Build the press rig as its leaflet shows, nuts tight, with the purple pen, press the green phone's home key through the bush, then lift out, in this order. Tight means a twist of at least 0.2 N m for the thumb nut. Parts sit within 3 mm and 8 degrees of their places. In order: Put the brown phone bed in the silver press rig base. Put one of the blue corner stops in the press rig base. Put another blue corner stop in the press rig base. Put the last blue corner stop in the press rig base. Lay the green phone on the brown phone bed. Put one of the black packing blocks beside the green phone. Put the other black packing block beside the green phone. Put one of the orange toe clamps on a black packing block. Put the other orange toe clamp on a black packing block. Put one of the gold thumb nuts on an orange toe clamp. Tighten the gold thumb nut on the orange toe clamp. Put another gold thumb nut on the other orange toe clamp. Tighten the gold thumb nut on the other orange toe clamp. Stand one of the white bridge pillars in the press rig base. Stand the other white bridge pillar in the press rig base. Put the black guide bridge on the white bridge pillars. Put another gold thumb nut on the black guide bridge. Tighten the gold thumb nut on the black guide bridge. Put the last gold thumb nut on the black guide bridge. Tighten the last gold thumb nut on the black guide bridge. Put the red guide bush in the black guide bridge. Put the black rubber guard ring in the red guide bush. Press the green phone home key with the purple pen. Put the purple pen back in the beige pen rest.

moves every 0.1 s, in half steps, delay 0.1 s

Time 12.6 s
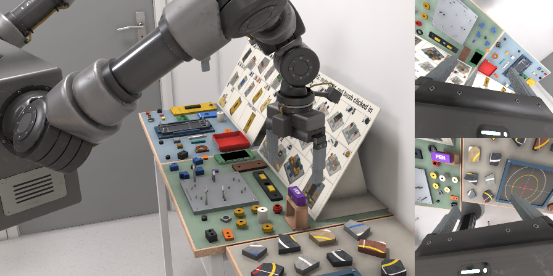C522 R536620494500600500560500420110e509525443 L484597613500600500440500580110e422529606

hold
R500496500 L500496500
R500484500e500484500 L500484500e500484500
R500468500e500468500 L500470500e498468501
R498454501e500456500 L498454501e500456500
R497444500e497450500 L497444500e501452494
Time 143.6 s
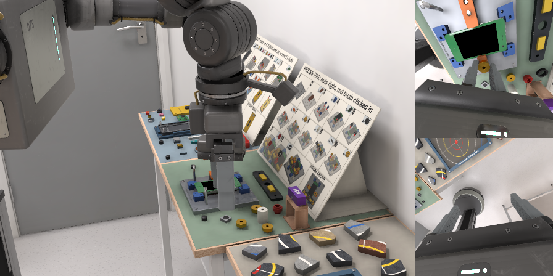C522 R501590425500600500498500400110e449494400 L501662561500600500594500467024e492559611

L499500498499618498500e506476484
L499500498500620500500
L500500500500620500500e500494497
L500500500498618501500
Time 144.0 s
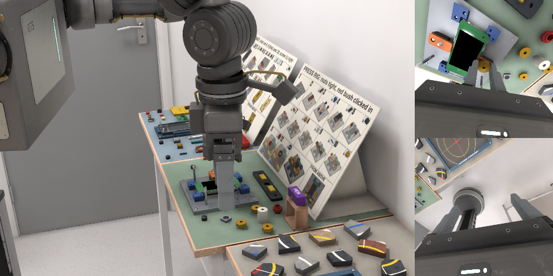C522 R501590425500600500498500400110e448495401 L501662561500600500540500408024e493554608

L500500500498618501500e500500500
L500500500499618498500e500496500
L500500500499618498500e500498500
L500500500497618500500e500504503
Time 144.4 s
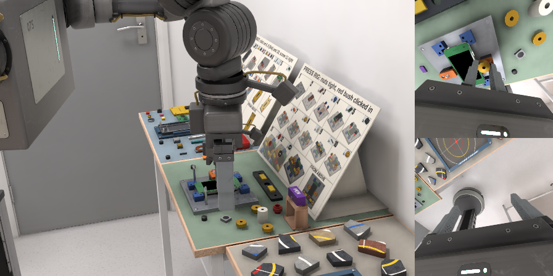C522 R501590425500600500498500400110e449494401 L501662561500600500459500409024e493554608

L500500500498614501500
L500500500500592500500e500500500
L500500500500570500500e500508503
L500500500500558500500
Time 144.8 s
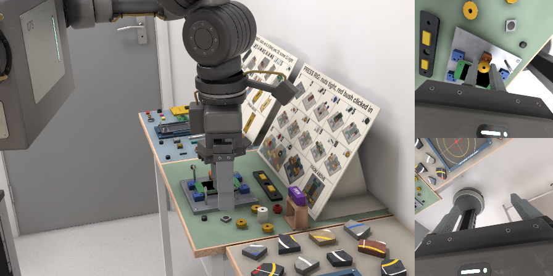C522 R501590425500600500498500400110e448495401 L501662561500600500406500467024e493554608

L500500500498554501500
L500500500498554501500
L499500498500554500500e498504504
L500500500500554500500
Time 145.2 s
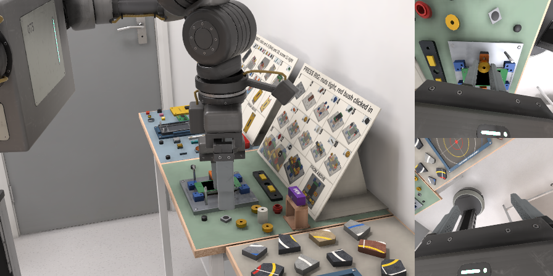C522 R501590425500600500498500400110e448495401 L501662561500600499400500500024e493554608

L500500500500554500500e500504500
L500500500500556500500
L500500500500552500500
R500500500 L500500500500498500500
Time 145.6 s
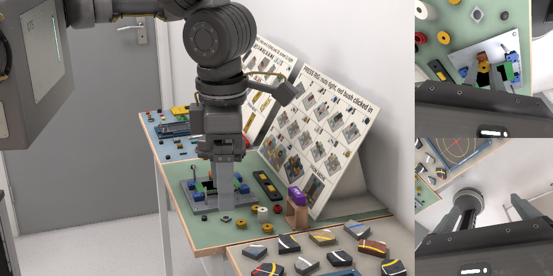C522 R501590425500600500498500400110e449495401 L501662561500600500407500537024e493554608

hold
hold
hold
hold
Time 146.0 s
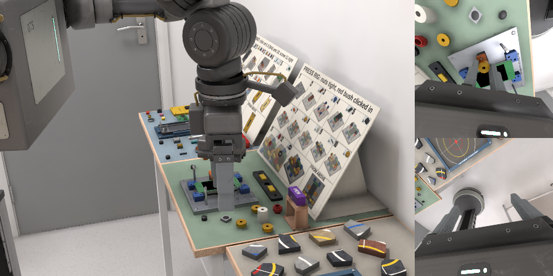C522 R501590425500600500498500400110e449495400 L501662561499600500407500537024e493554608

L500500500500508500500
L500500500500514500500
L500500500500514500500
hold
hold
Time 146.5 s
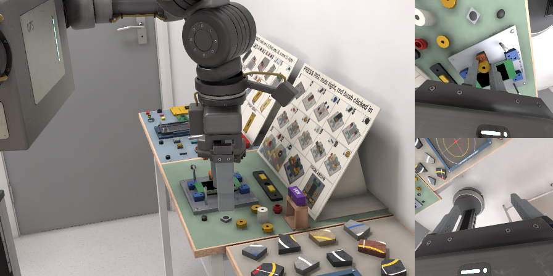C522 R501590425500600500498500400110e449495400 L501662561500600500409500541024e493554608

L500500500500504500515
L500500500500504500509
hold
hold
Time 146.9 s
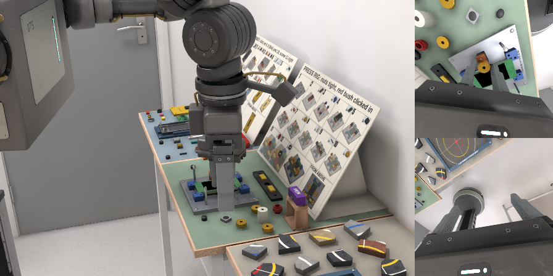C522 R501590425500600500498500400110e449495400 L501662561500600500409500542039e493554608

hold
hold
L500496500
L505478496500496500500
L513458491500492500505
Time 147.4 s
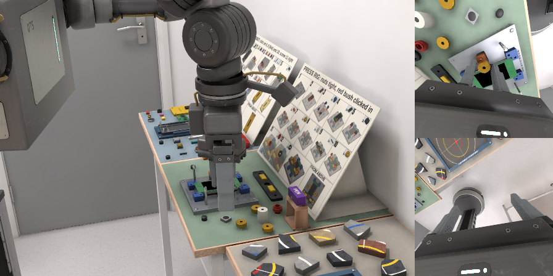C522 R501590425500600500498500400110e449495400 L501662561500600500410500543033e493554608

L532460477500480500500
L550480464500468500500
L561498454500460500500
L562510453502460499497
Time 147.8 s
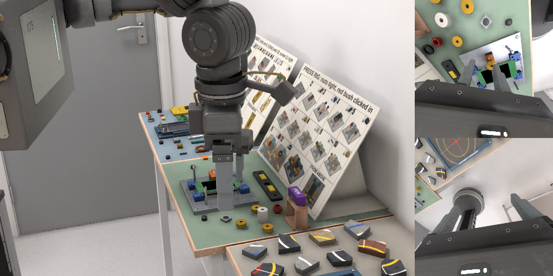C522 R501590425500600500498500400110e449495400 L507655557500600499405500531038e494550605

L557526456500464500500
L548540463499470498500
L530548476499480498500
L513546488500490497500
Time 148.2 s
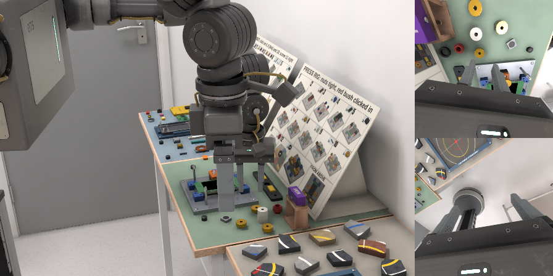C522 R501590425500600500498500400110e449495400 L520661547500600500400500504035e495559592

L503528498
L500512500
hold
hold
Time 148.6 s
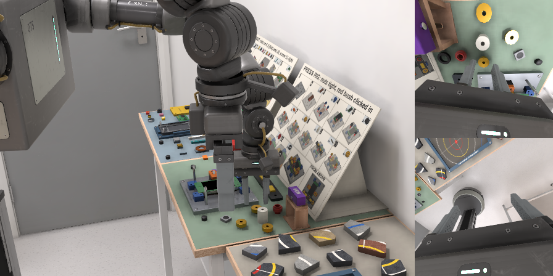C522 R501590425500600500498500400110e449495400 L521666546500600500400500501035e495562590

L500510500
L503520500
L500524500
L500520500
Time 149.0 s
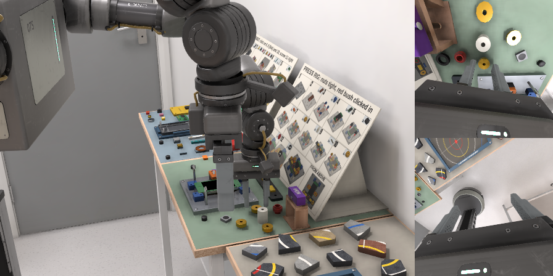C522 R501590425500600500498500400110e449495400 L521669546500600500400500501035e495563590

hold
L500504500
hold
L500500500500500500465
hold
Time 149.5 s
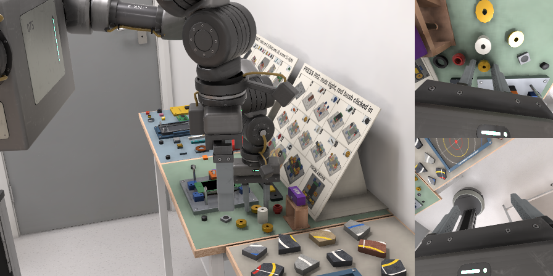C522 R501590425500600500498500400110e449495400 L521671546500600500400500501035e494565589

hold
hold
hold
hold
L497488500
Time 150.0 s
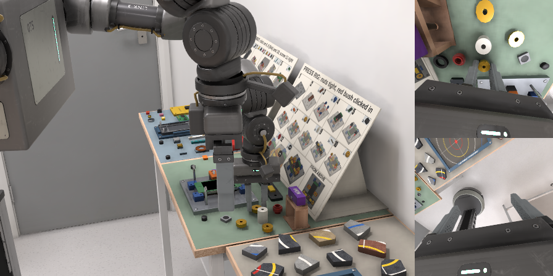C522 R501590425500600500498500400110e449495400 L521671546500600500400500501024e494565589

L496464501500496500500
L495448506500486500500
L491448514500474500500
L486466522501464502500
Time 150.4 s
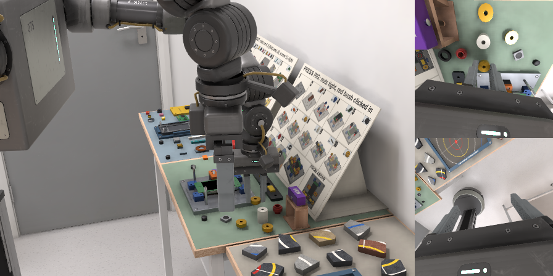C522 R501590425500600500498500400110e449495400 L520664547501600500400501495024e495561591

L485482523498460501500
L485494523498458501500
L485496523500460500500
L485496521501460502500
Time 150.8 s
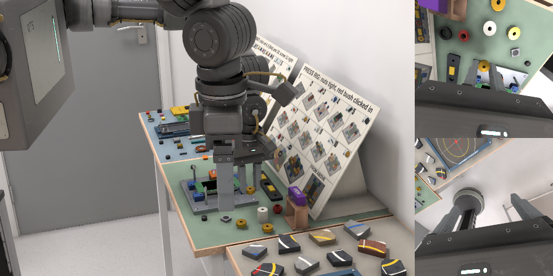C522 R501590425500600500498500400110e449495400 L517660552500600500405500468024e495559599

L484496522500460500500
L483496524500460500500e497498527
L483496524500460500500e495498531
L486496525500460500500
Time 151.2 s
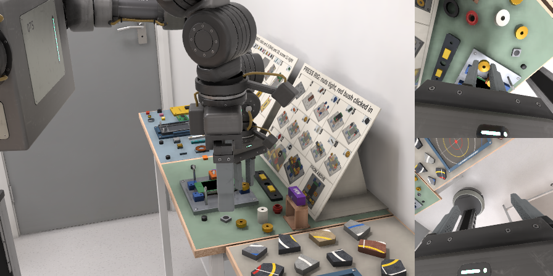C522 R501590425500600500498500400110e449495400 L514659556500600500418500443024e494560605

L485496523500458500500
L485494523500458500500
L484494522500460500500
L485496523501460502500
